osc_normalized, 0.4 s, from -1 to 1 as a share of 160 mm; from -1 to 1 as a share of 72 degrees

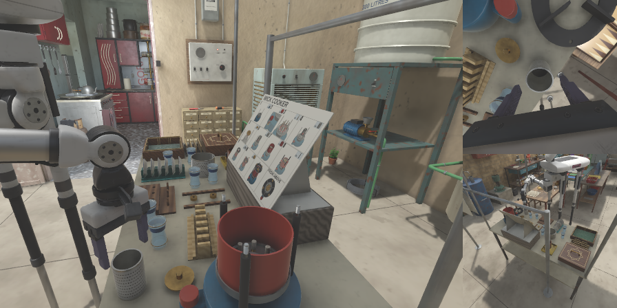R 579 -93 115, 0 0 -100, -32 -95 0, 78. Base. Camera 885 -407 471, -24 91 -35, 97 26 2

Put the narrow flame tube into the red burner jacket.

[-0.003, -0.002, -0.242, 0.000, 0.000, 0.000, -0.41, 0.000, 0.000, 0.000]
